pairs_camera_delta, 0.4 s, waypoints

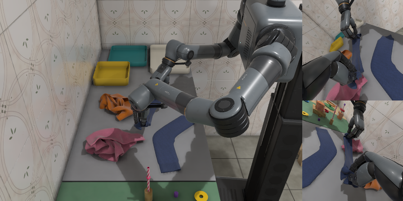R 47 -37 1422, 0 82 58, -74 39 -55, 2, tips 18 40 122, 24 58 124, 6 58 125, -13 53 121. L -33 88 1247, -1 81 59, 10 59 -81, 0, tips 17 -41 123, 24 -54 125, 6 -54 125, -13 -47 121. Base. Camera 1734, 0 -82 -58

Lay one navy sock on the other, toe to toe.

R: position x=-6 y=+63 z=-56 rotation rx=-0.4 ry=-3.4 rz=-2.2 grip=-2 thumb thumb_x=+3 thumb_y=+24 thumb_z=-11 index index_x=-1 index_y=-14 index_z=-6 middle middle_x=+0 middle_y=-10 middle_z=-4 ring ring_x=+0 ring_y=+0 ring_z=+0 | L: position x=+12 y=+63 z=-60 rotation rx=-0.2 ry=-3.5 rz=-2.9 thumb thumb_x=+4 thumb_y=-25 thumb_z=-12 index index_x=-1 index_y=+16 index_z=-7 middle middle_x=+0 middle_y=+9 middle_z=-4 ring ring_x=+0 ring_y=-1 ring_z=+0
